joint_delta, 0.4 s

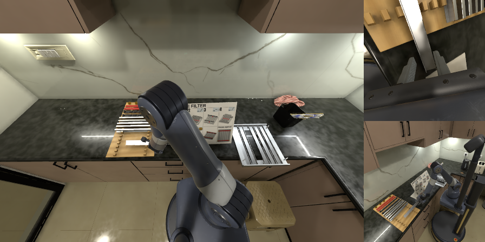R joints -50 50 108 -104 18 58, 403 301 65, 50 12 -86, 86 0 51, 40. Torso joints 575. Base. Head 0 52. Camera 16 155 786, 62 0 -78, 0 -100 0

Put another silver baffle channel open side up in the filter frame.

R520549459470487514500 B500500500 E500500
